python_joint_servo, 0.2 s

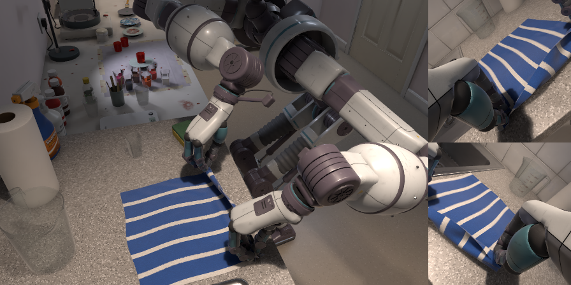R joints 146 -21 -89 93 -109 86 -84, 475 471 215, 1 0 -100, 94 35 1, 0, tips 20 55 150, 26 67 154, 6 65 153. L joints -19 61 80 110 92 -80 -17, 443 709 175, 1 0 -100, -99 16 -1, 0, tips 21 -46 154, 29 -63 155, 5 -60 155. Torso joints 284. Camera 650 1127 832, -22 -75 -63, -96 28 1
right.servo_j([2.540, -0.360, -1.553, 1.618, -1.911, 1.502, -1.474])
right.gripper.move(0.000)
right.move_thumb(0.020, 0.055, 0.150)
right.move_index(0.026, 0.067, 0.154)
right.move_middle(0.006, 0.065, 0.153)
left.servo_j([-0.329, 1.073, 1.397, 1.918, 1.612, -1.390, -0.299])
left.gripper.move(0.000)
left.move_thumb(0.021, -0.046, 0.154)
left.move_index(0.029, -0.063, 0.155)
left.move_middle(0.005, -0.060, 0.155)
torso.move(0.284)

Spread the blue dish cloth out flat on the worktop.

right.move_thumb(0.025, 0.077, 0.140)
right.move_index(0.029, 0.046, 0.145)
right.move_middle(0.007, 0.059, 0.149)
left.servo_j([-0.319, 1.105, 1.417, 1.897, 1.621, -1.414, -0.286])
left.move_thumb(0.026, -0.083, 0.138)
left.move_index(0.029, -0.040, 0.144)
left.move_middle(0.007, -0.049, 0.148)
